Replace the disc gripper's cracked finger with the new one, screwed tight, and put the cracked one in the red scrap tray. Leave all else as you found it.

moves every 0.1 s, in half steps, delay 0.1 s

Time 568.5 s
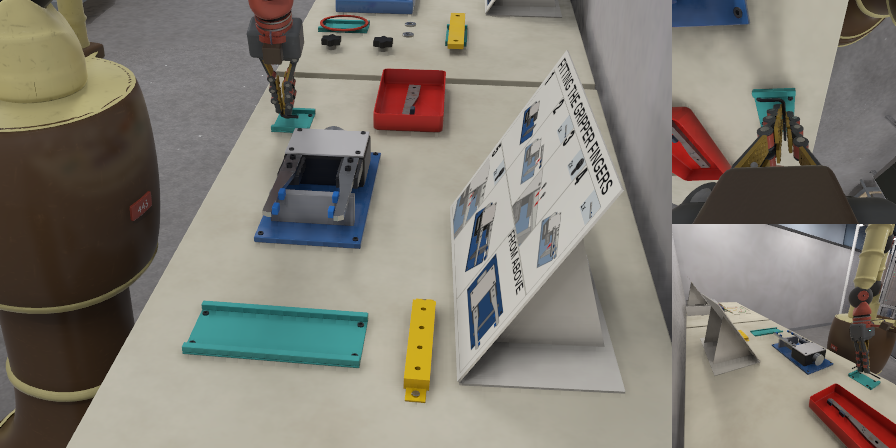C530 R472662640504595531401500514004e437497609

R499504502
R497506500
R496506499
R496504499
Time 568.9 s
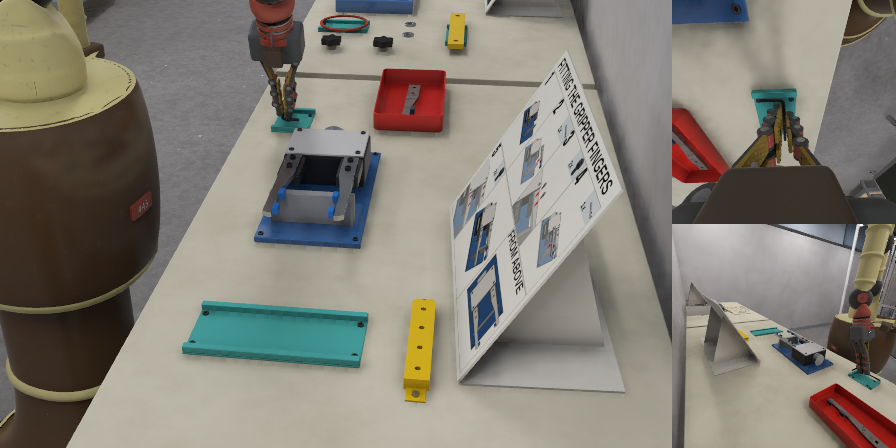C530 R472663641504595531401500514004e438498610

R497502500
R497502500
R497502497
R497502497
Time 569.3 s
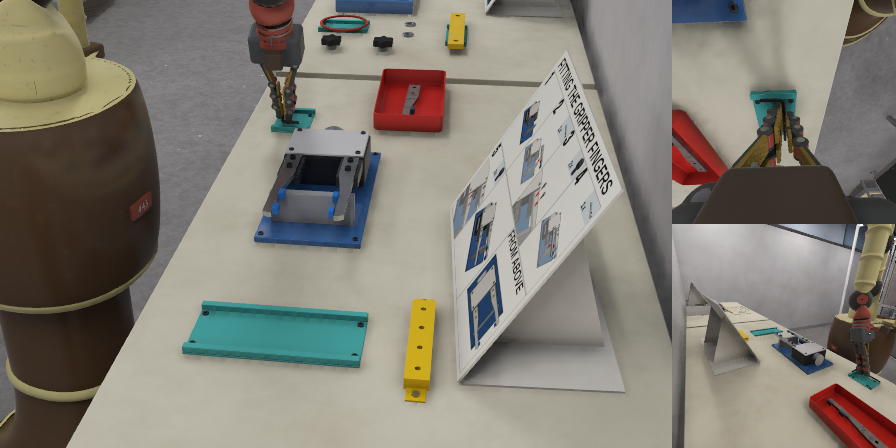C530 R472665641504595531401500514004e439499610

hold
R497500500
R497500500
R498500499
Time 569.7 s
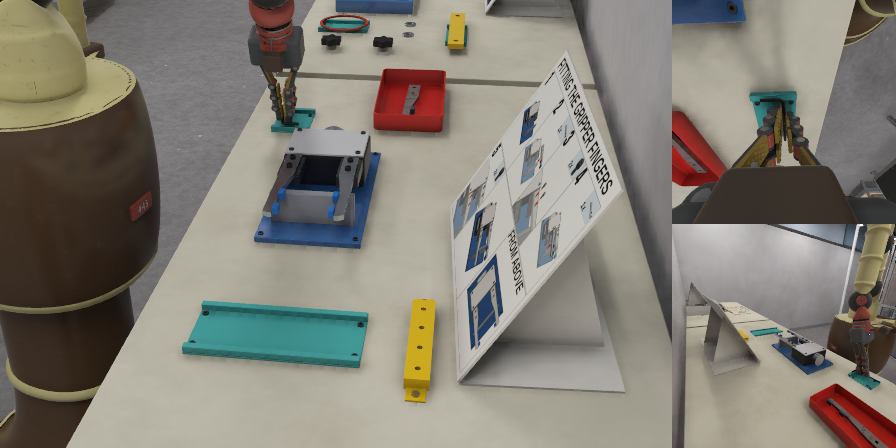C530 R472666641504595531401500514004e439500610

R497500497
hold
hold
R496500499
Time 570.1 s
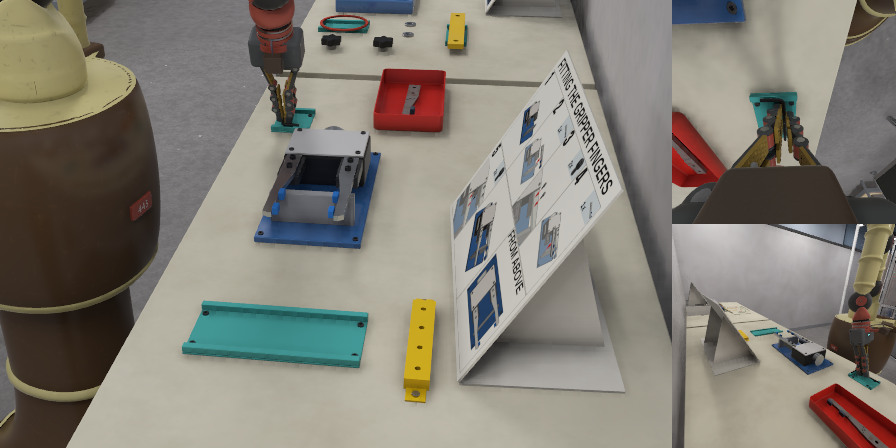C530 R472666641504595531401500514004e440500610

hold
R498498499
hold
hold
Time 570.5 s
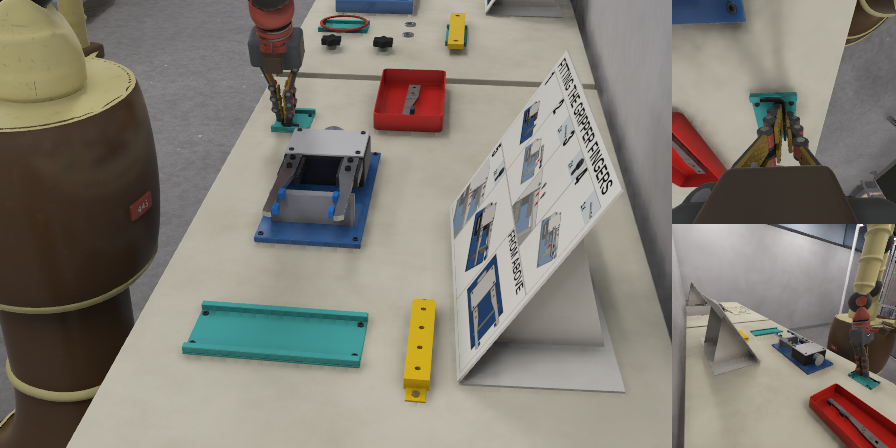C530 R472666641504595531401500514004e440500610

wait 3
R497498500500500500514
R497498500500500500508
R496496499
hold
hold
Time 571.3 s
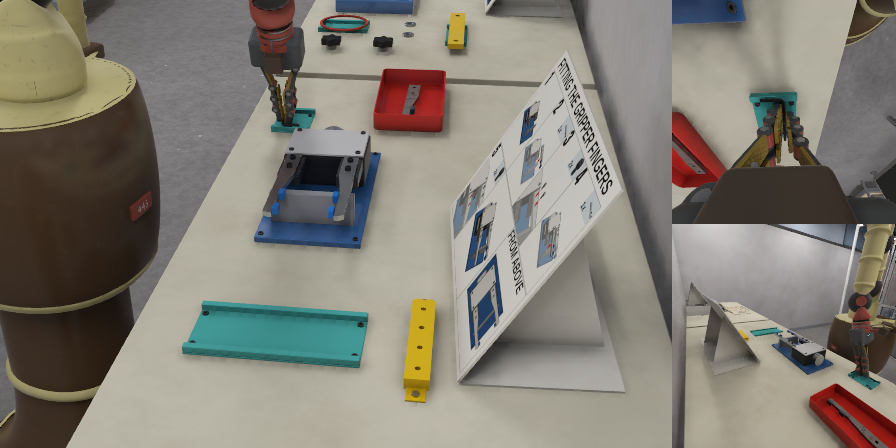C530 R472666641504595531401500514005e440500611

R498498499
R498498499500500500508
hold
R498498499
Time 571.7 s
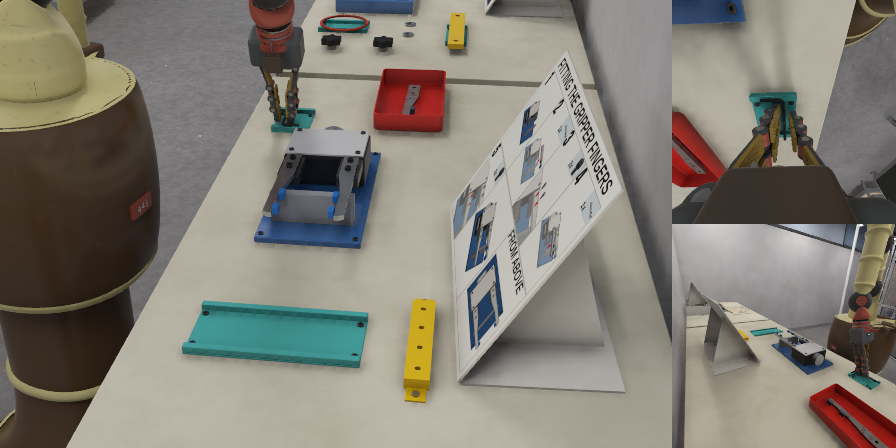C530 R472666641504595531401500514013e440500611

hold
hold
hold
hold
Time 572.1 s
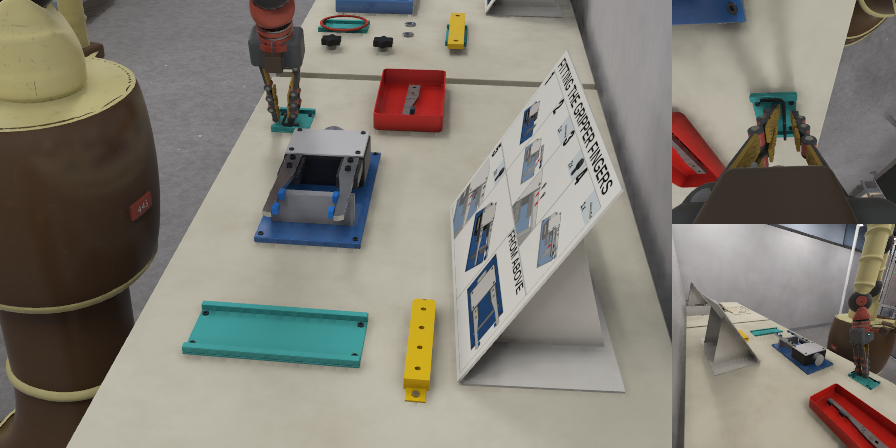C530 R472666641504595531401500514021e440500610

hold
hold
R497492500
R497488500
R496484499
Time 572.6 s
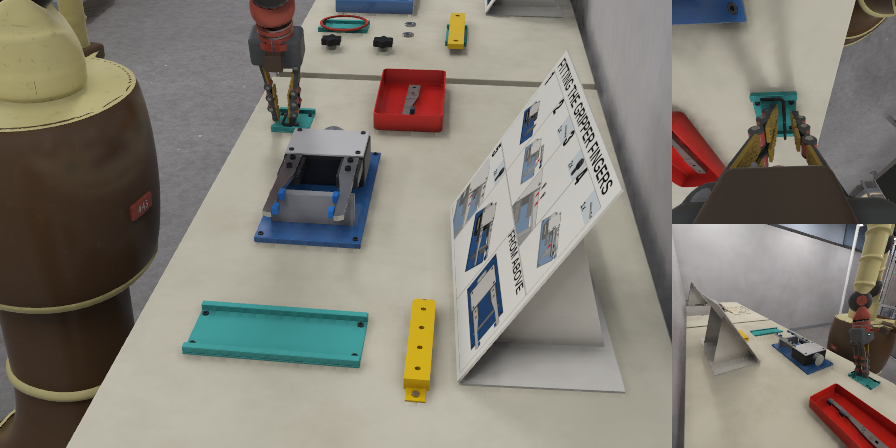C530 R472665641504595531401500514021e440500610

R494480498
R497474497
R497470497
R496476499
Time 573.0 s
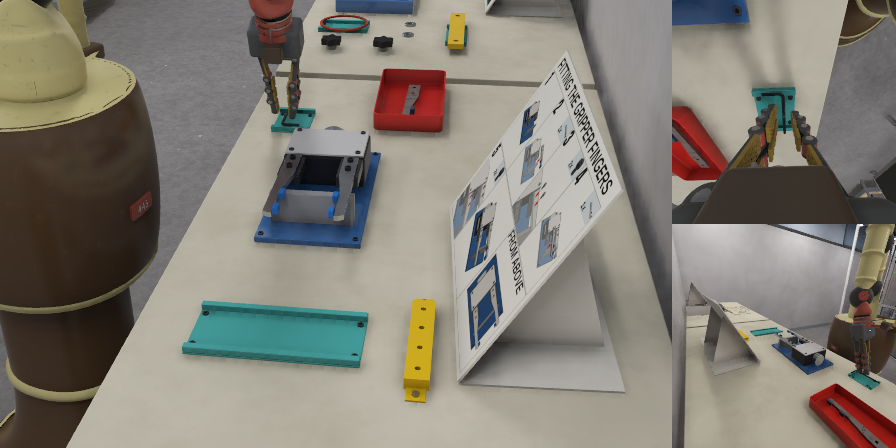C530 R472661641504595531401500514022e437497610

R497486500
hold
R498498499
R497498497501500498540
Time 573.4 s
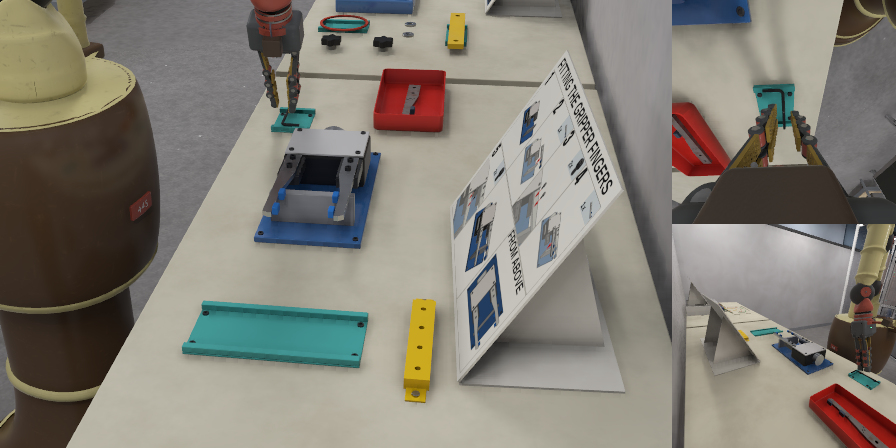C530 R472659641504595531401500514022e435495609

R497484497501500498540
R495462496500500500540
R494438492497498500540
R491420485497496500540
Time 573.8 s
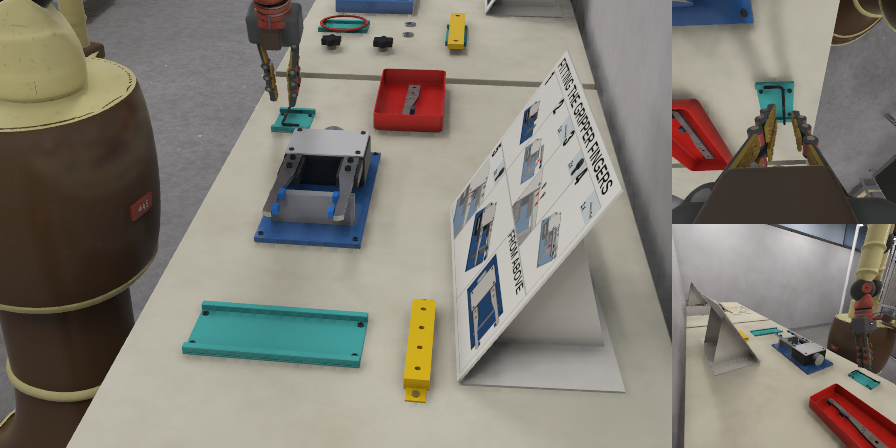C530 R472654640504595531401500514027e432492608

R488410480492492501540
R483410473484488500540
R479414465479484501533
R475416458477482502500
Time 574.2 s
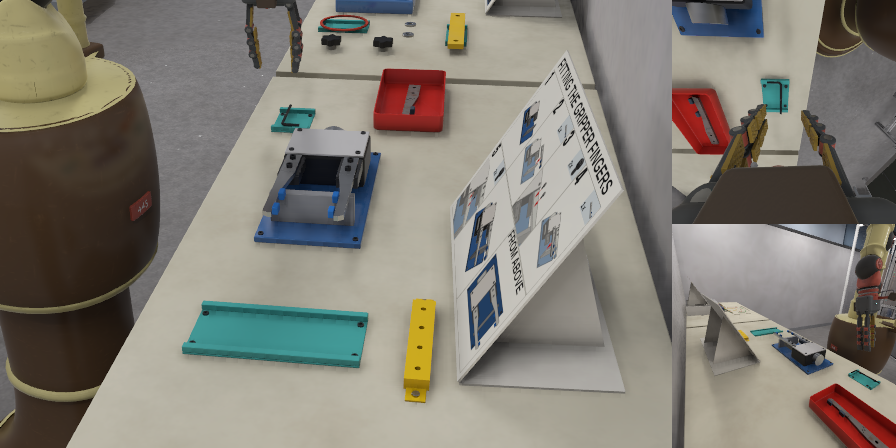C530 R469635636503597524400501507061e414482603

R475424458480486502500
R478440464486490501500
R485464477490492502500
R493484489
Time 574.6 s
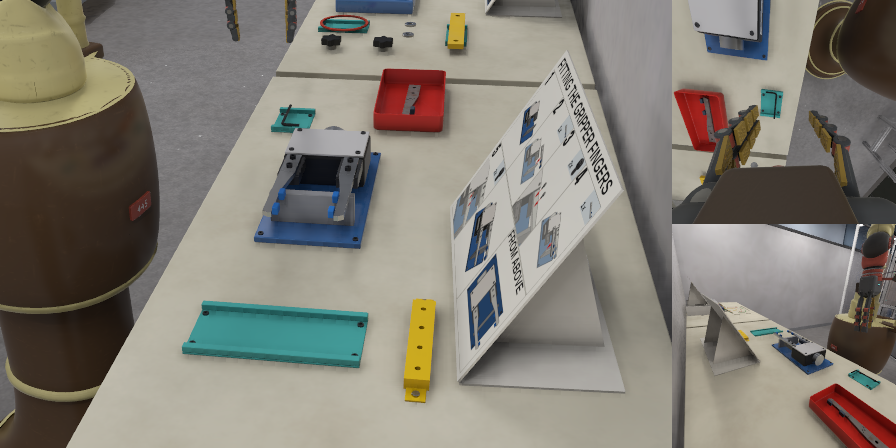C530 R465621628501599513400501498080e397476598

hold
R498498499
hold
hold
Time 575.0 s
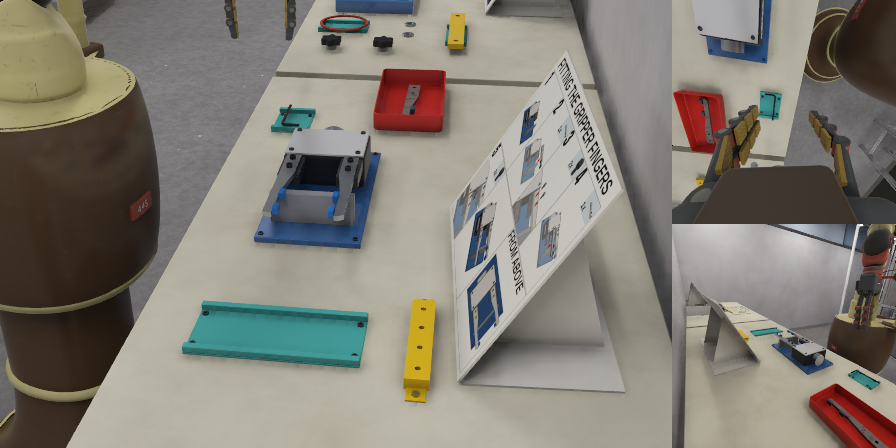C530 R465621627500599511400500496080e396476598

hold
hold
hold
R499496502
hold
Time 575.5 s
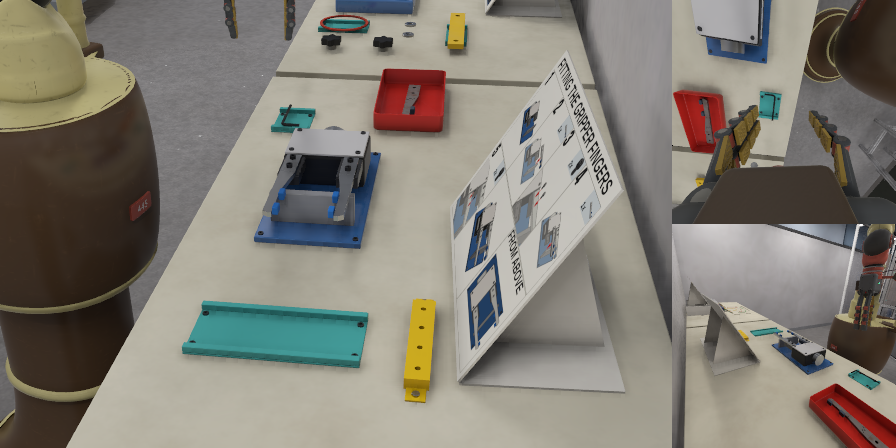C530 R465620627500599511400500496080e396476598

hold
R496498499
hold
hold
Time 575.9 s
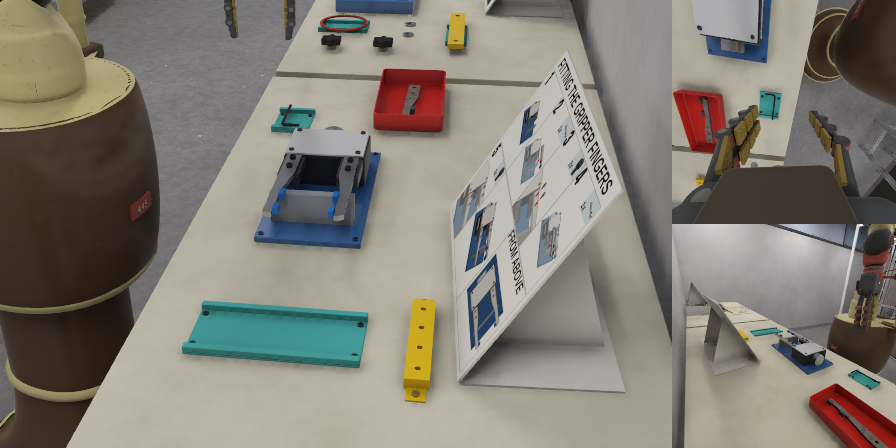C530 R464620628500599511400500496080e396476598

hold
hold
hold
hold
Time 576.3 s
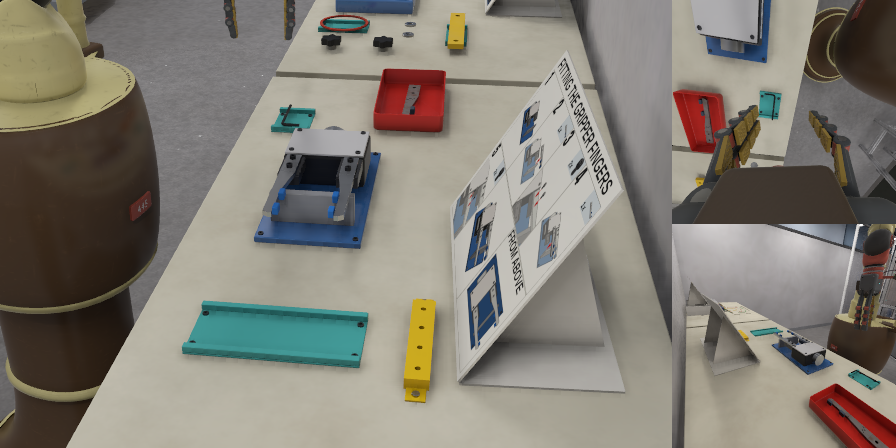C530 R464620628500599511400500496080e396476598

hold
hold
hold
hold
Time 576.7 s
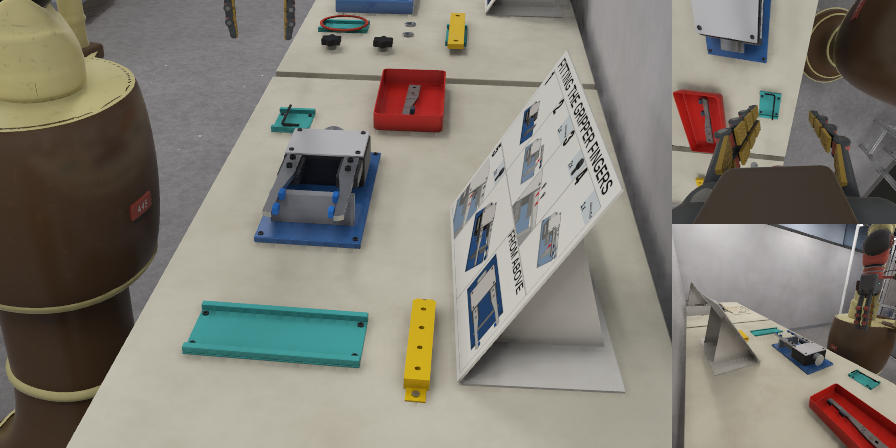C530 R464620628500599511400500496080e396476598

done
